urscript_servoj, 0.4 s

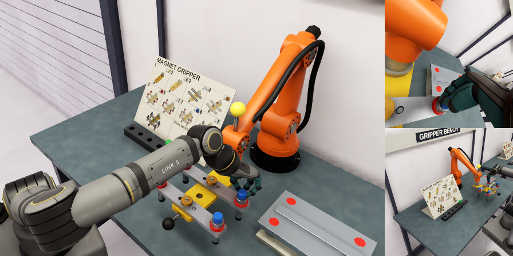R joints -92 -58 -86 97 -84 61 44, 513 -234 186, 1 -1 -100, 89 -46 1, 0, tips 19 34 103, 18 42 104, 4 50 104. Torso joints 556. Base. Camera 105 -602 782, 45 67 -60, 83 -55 1
servoj([-1.5989, -1.0190, -1.5024, 1.6951, -1.4581, 1.0600, 0.7674])
rq_move(255)
set_thumb([0.019, 0.034, 0.103])
set_index([0.018, 0.042, 0.104])
set_middle([0.004, 0.050, 0.104])
set_torso([0.556])
set_base([0.000, 0.000, 0.0000])

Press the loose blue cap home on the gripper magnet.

servoj([-1.5908, -1.0134, -1.4945, 1.6916, -1.4434, 1.0741, 0.7576])
rq_move(227)
set_thumb([0.018, 0.026, 0.103])
set_index([0.019, 0.051, 0.104])
set_middle([0.004, 0.057, 0.104])
